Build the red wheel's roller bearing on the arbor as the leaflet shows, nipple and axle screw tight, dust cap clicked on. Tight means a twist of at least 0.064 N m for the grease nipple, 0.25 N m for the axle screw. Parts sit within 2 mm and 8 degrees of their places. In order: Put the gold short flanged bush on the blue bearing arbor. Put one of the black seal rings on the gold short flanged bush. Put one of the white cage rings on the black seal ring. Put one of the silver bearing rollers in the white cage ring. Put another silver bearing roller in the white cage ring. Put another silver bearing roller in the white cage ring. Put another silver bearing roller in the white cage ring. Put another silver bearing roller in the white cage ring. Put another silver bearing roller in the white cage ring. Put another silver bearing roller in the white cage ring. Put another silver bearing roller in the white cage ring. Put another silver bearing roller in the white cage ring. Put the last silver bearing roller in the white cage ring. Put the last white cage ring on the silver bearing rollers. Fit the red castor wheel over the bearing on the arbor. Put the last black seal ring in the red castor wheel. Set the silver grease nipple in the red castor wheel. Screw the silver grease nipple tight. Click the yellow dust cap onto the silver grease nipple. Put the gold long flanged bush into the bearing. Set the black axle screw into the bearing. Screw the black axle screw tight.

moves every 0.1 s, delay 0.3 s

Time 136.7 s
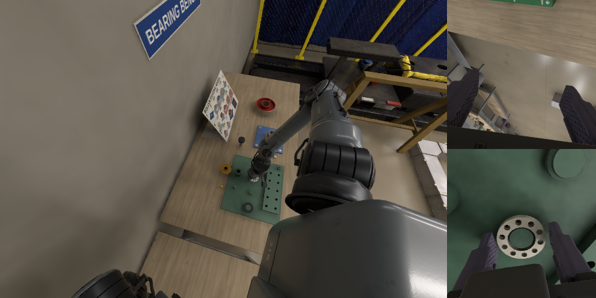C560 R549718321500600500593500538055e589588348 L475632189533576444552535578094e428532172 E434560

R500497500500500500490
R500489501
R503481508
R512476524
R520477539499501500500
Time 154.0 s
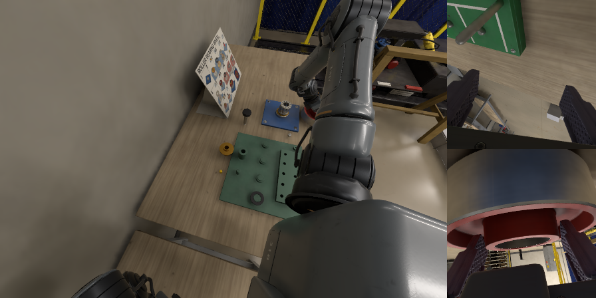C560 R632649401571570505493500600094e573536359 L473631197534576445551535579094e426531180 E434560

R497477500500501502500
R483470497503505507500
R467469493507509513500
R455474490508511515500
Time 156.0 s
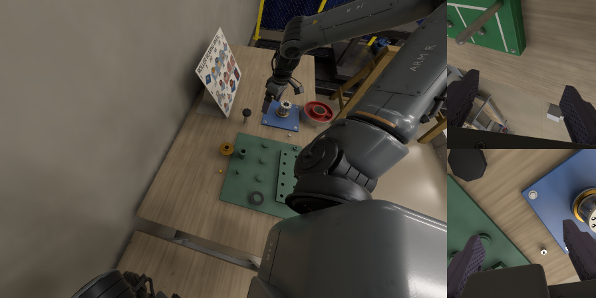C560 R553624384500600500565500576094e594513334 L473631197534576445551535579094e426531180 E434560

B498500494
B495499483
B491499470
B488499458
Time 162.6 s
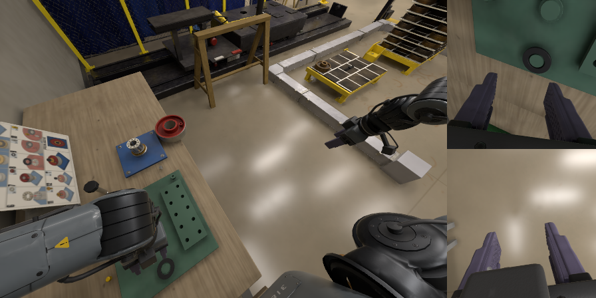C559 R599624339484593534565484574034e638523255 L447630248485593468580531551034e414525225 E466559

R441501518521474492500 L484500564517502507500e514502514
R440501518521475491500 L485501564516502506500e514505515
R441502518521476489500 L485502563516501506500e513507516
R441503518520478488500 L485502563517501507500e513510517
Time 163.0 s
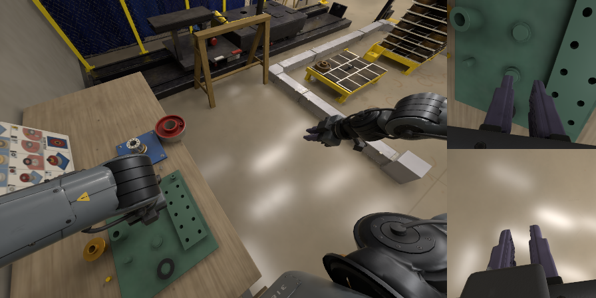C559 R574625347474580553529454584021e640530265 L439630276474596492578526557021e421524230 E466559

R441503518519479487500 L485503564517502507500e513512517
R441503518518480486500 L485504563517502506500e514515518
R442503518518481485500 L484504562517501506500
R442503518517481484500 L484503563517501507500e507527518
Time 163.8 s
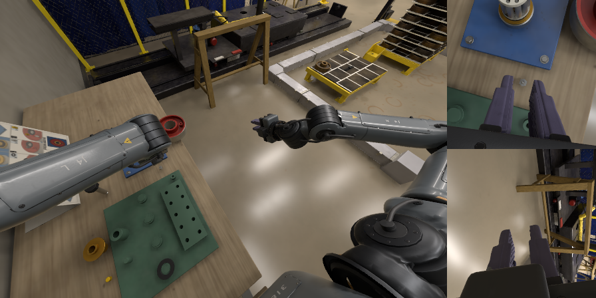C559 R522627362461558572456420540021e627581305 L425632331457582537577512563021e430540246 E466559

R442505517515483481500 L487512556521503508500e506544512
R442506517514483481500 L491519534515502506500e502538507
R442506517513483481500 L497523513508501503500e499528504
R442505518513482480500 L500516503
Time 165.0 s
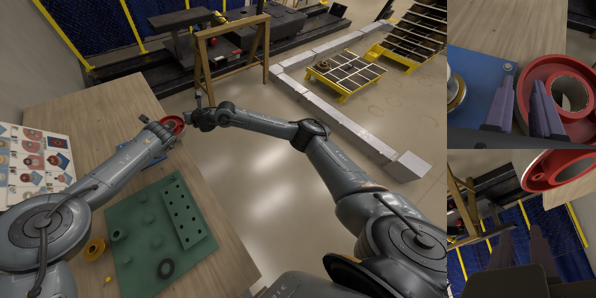C559 R451634382450555567416489447021e562596324 L418640360449557564578500562021e432564252 E466559

hold
R500500501500500500500
hold
R500500501 L499501501
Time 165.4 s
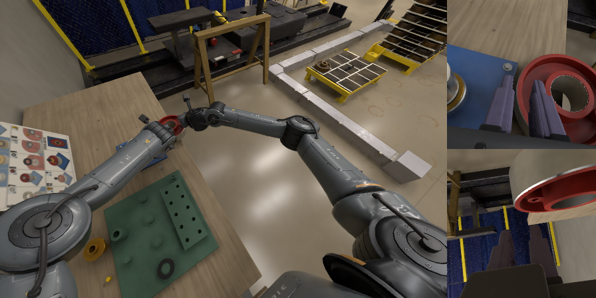C559 R447640383449557564422500438021e560597323 L419640360449558564578500562021e432564252 E466559

R497504505 L496504505
R492508510 L492508510e503516502
R490509513 L490509513e506520502
R491509513 L490509512500500501500e507519503
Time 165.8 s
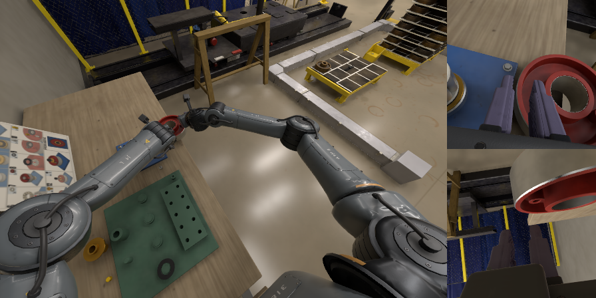C559 R448641381449557564422500437021e560597321 L419641357449558564578500563021e434566249 E466559

R493509509 L494509509e507516502
R496510505 L496510505e505513501
R498509502 L497509503e503511500
R499509501 L498509502
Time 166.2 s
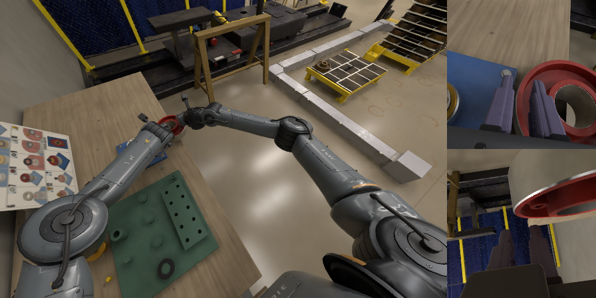C559 R443645390449557564422500438021e553597322 L414645366449557564578500562021e436574254 E466559

R500509501 L500508501
R500507500 L501507500
R500504500 L500504500
R500501500 L500502500
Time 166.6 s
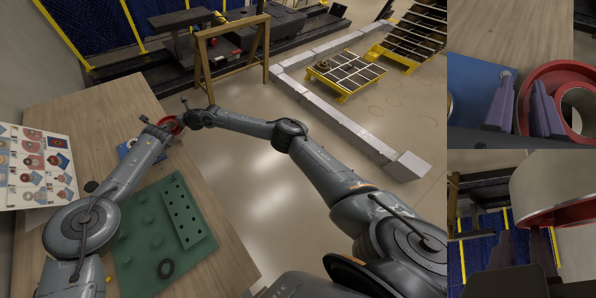C559 R442648390449557564422500438021e551598322 L413648367449557564578500562021e437578254 E466559

hold
L500500500
R500500500500500500479 L500500500500500500479
R500500500
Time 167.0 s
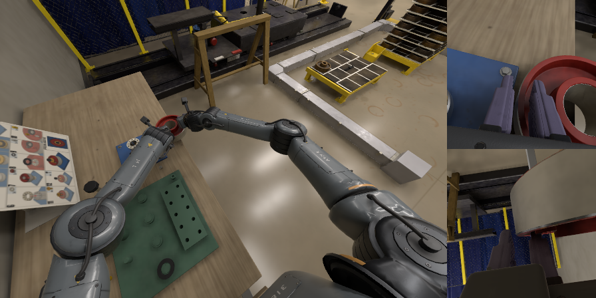C559 R442650390449557564422500438021e551599321 L413650367449557564578500562021e438579254 E466559

hold
hold
hold
L499500499
L499499499
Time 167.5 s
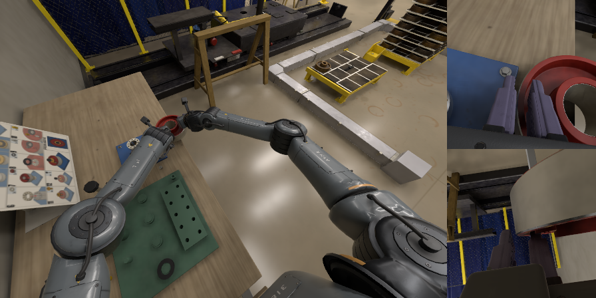C559 R442650390449557564422500438009e551599321 L413650367449557564578500562009e438579254 E466559

R501497500 L499497499
R501494500 L499494499
R500489501 L499488499
R500483502 L498482501
R499476505 L497476504
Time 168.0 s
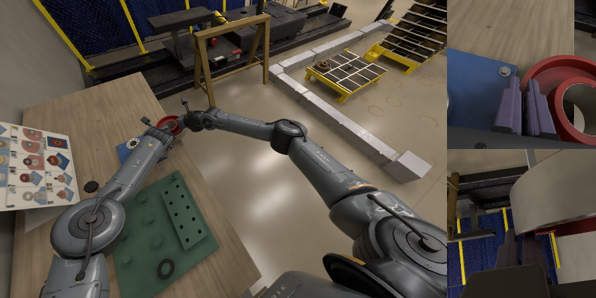C559 R440652390449558564422500438009e548601322 L411652367449557564578500562009e435581254 E466559

R497474507 L495475506
R497478506 L496478504
hold
hold
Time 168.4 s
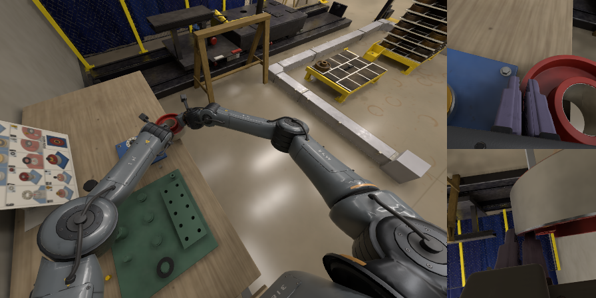C559 R441647390449559563423500437009e551598325 L413646367449558563578501563009e436576255 E466559

R499491504
R499490505
hold
R498489505 L496490503
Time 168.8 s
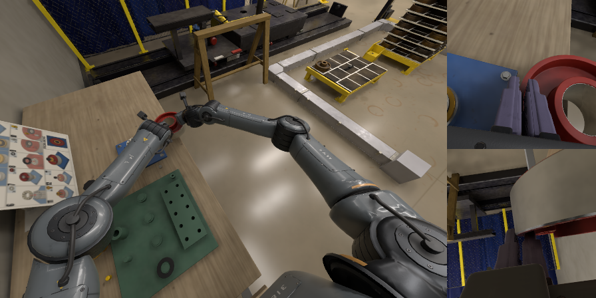C559 R442645390449559562423500437009e552598325 L413645367449558563578501563009e436575255 E466559

R497483503 L495483502
R495474502 L493475501
R493467501 L491467500
R491464500502500501500 L490464498
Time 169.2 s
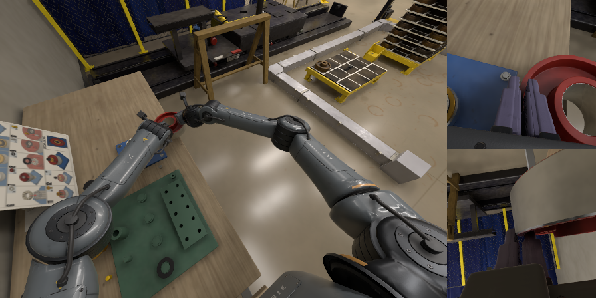C559 R442644390449559562423500437009e552597325 L413644366449558563578501563009e435574254 E466559

R489463498502499501500 L488463495502499501500
R485464495502498501500 L485465491502497500500
R478468491501496501500 L480468485501495500500
R471472487502494502500 L475472479501493501500e481479488
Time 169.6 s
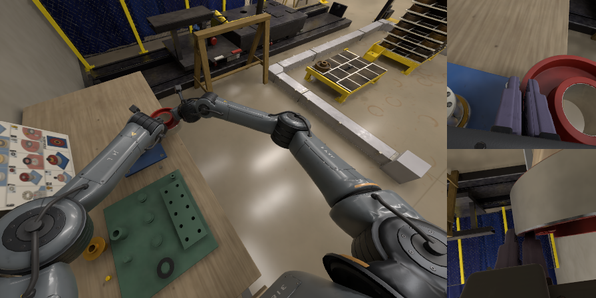C559 R438631387448559562424500435009e550593326 L410631363448558562577500564009e429566252 E466559

R467480483502492502500 L472480474502491501500e480483486
R465486481502490501500 L472487471501490501500e481488486
R464490481502490501500 L472491470501489500500
R463490481502490502500 L472492470501489500500
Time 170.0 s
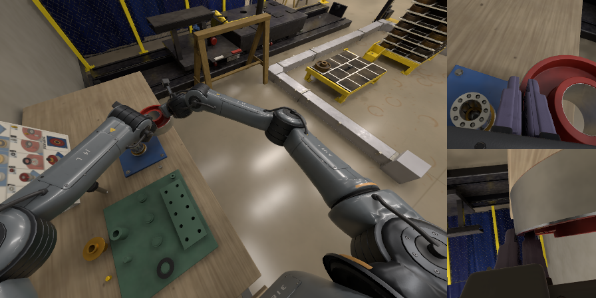C559 R426625379442559556431500428009e543590325 L400625352441558557569500572009e421559246 E466559

R464491482502490501500 L473493471501489501500
R466491482502491501500 L475493473501490501500
R472493486502493501500 L479495479501493500500
R479494490501496501500 L482497484501495500500
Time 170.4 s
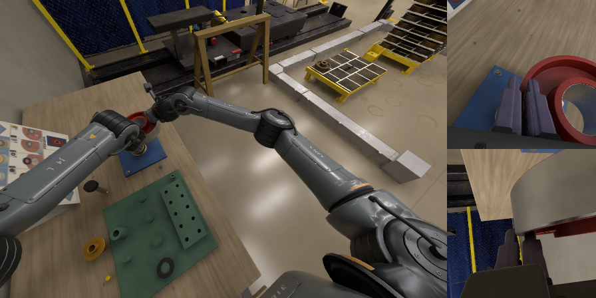C559 R411623368434558547442501418009e533586320 L390622338433558547558500581009e413556241 E466559

R484496492 L485498489
R488496494 L488499492
R492495498502500502500 L492497495501499501500
hold
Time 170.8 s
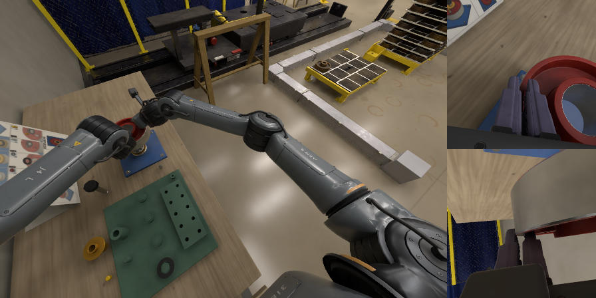C559 R404624363432559543447501415009e525585316 L384623332431558544554499584009e408556236 E466559

hold
L498494503
hold
R499494503 L498496501
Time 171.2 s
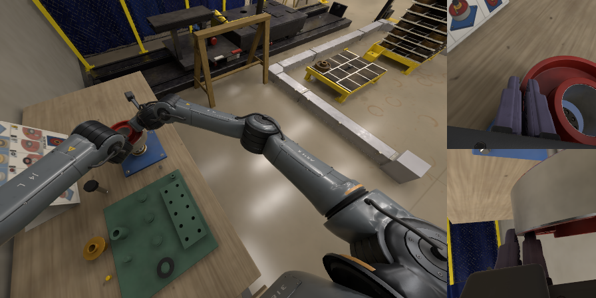C559 R402624361431558543447501415009e524586316 L382624330431557544553499585009e406556235 E466559

R500496503 L499499501
R500497504502500500500 L500500501501500500500
R500497504 L500500501
R500497504 L499499502501500500500
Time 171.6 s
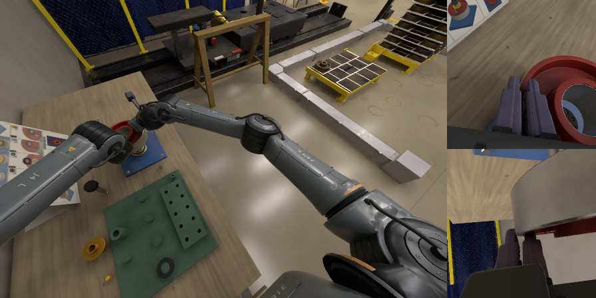C559 R402626361431558543447501415009e525587316 L383626330431557544553499585009e406557235 E466559

R500497504 L499500502
R499497504 L498500502
R498498504 L498500501
R498497504 L498499502
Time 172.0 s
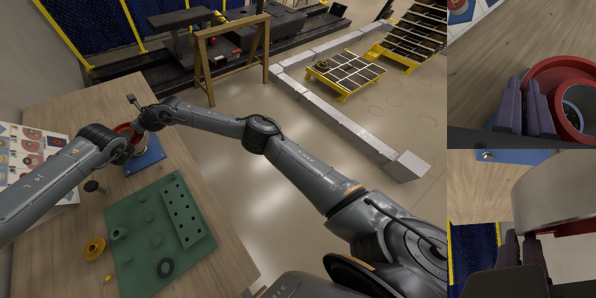C559 R403628361432558544447502415009e525587316 L383628330431558544553499585009e406558235 E466559

R499496505 L498498502
hold
L498495502
R498492504
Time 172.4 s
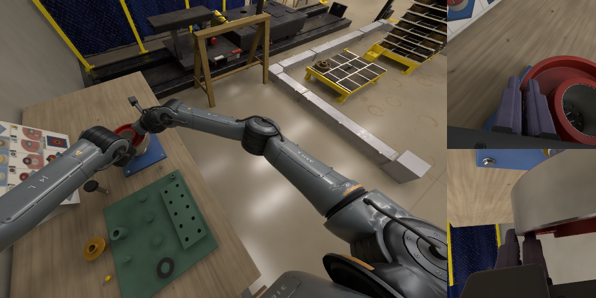C559 R403630361431558543448502415009e525588316 L383630330431558544553499585009e406559236 E466559

hold
R498494504 L498496502
R498497504 L498500502
R498501504 L497503502
R498502504 L497504501
R498502504 L498504501501499501500e503500502
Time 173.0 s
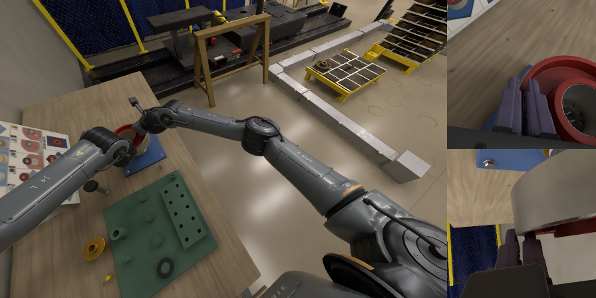C559 R403631361431558543448502415009e525589315 L383631330431558544553499585009e406560236 E466559

R498502504 L498504502
R498501505 L498503502
R498501504 L497503502
R498501504 L497504502
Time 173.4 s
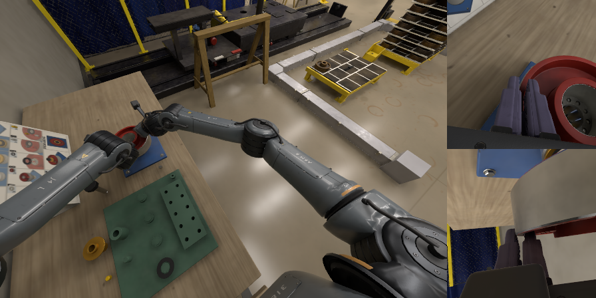C559 R403635361431558543448502415009e525591315 L383636330431558544553499585009e407561237 E466559

R499502504 L498504502
R499501504 L498503502
R498500504 L498502502
R498497504 L497500502
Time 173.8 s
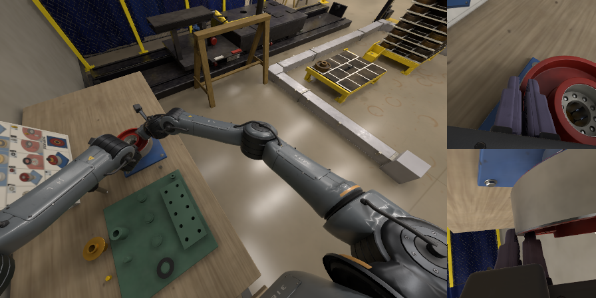C559 R402640361431558543448502415009e524592314 L383640330431558544553499585009e407564237 E466559

R498495504
hold
hold
R499496501500500500500 L499496501500500500500
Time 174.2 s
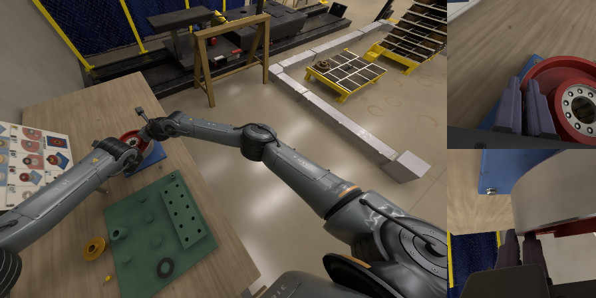C559 R402641361431558544448501415009e524593313 L383641330431557544553499585009e408565237 E466559

hold
hold
hold
R498499502501500500515 L499499502500500500515
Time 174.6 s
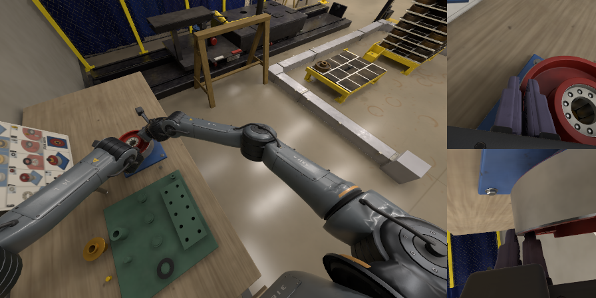C559 R402641361431558543447501415009e524594313 L383641330431557544553499585009e408565237 E466559

R498499502500500500512 L499499502500500500512
R499499502500500500500
L499499501
R500501499
L502502499500500500500
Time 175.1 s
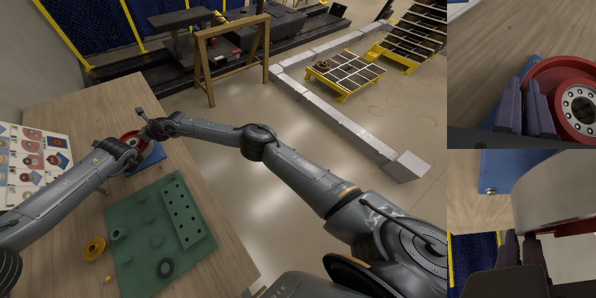C559 R402641362431558544447501415023e524593313 L382641330431557544553499585024e408565237 E466559

R500496500 L501497500
R500483502501500500500 L500484500
R505473501502498498500 L501472495497502499500
R521473495504492489500 L508468480486509498500
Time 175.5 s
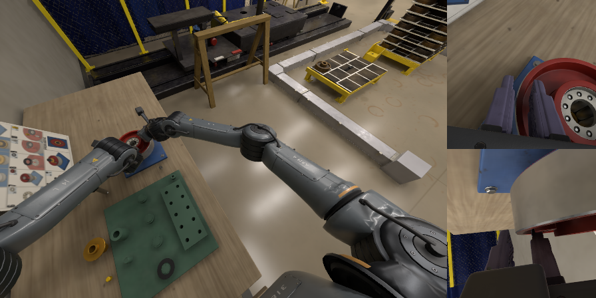C559 R402641361431558544447501415021e524593313 L383641330431557544553499585021e408565237 E466559

R538478489506487481500 L516470463476515498500
R550484485507485479500 L521473453474518497500e485462473
R556490483506485480500 L523477448475519496500e489456470
R557494483505485481500 L523480445477519496500e494452468
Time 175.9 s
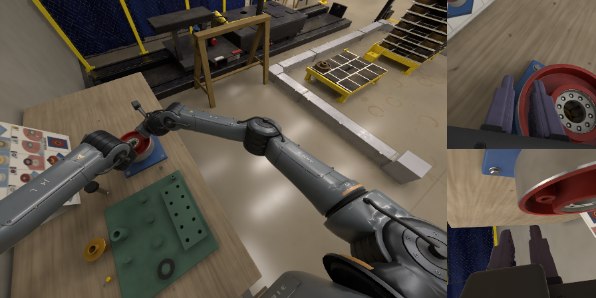C559 R412630356435565540459514410021e532586316 L387628318437566540563513577021e405554227 E466559

R557495483504485481500 L524481443478519495500e498452465
R557495483503484482500 L524482443479520494500e496461462
R558496482502484483500 L524483443480521493500e493473460
R558496482502484484500e533471507 L525484442481522493500e496474458
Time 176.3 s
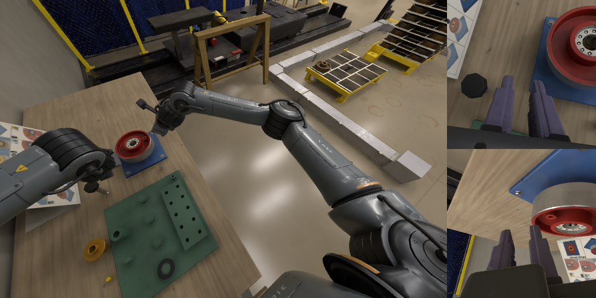C559 R432626353446577535482529406021e546578325 L395619301450580533581529551021e399534216 E466559

R558498482501483484500e535457504 L525485442482523492500e497478457
R559498483500483484500e535453500 L525485442482524491500e494487456
R559499483500482484500e534456496 L525486442483525490500e495491455
R559499482499481484500e533458492 L526488441485527488500e499490453
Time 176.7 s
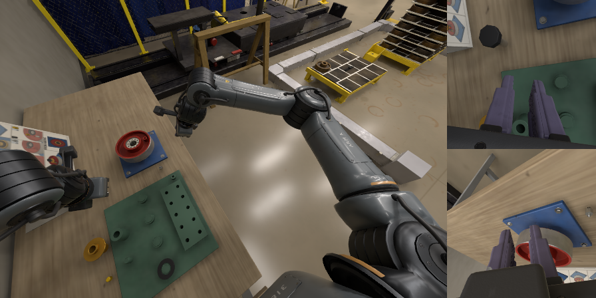C559 R458624342458587527513535407021e562566326 L407612272467592522594531514021e399523193 E466559

R560499482498481485500e532460489 L524491445486527487500e498495458
R559500482497481486500e532466487 L519497458488525488500e496504471
R559501483496480486500e530476488 L513502472491520490500e495507483
R560502483496479485500e528482488 L506502486495510494500
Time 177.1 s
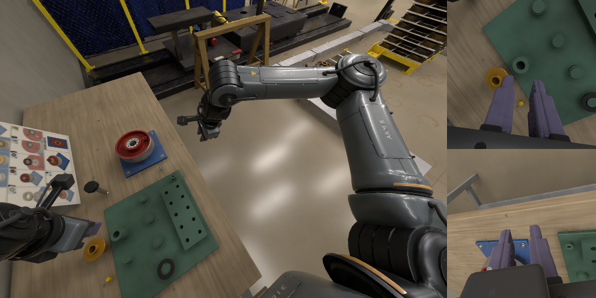C559 R487623333474595516549527417021e577548323 L419605244490599507593512466021e398519173 E466559

R556503483495478486500e523486489
R545506486494479487500e514493493
R531507491494483490500e504494496
R515505495496491494500
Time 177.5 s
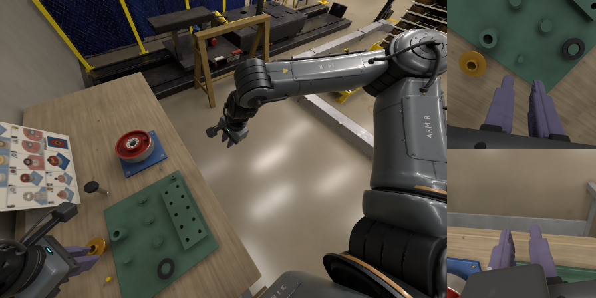C559 R511624329491599506576511436021e589539320 L421606240500600500586500448021e394521172 E466559

hold
hold
hold
R500499500
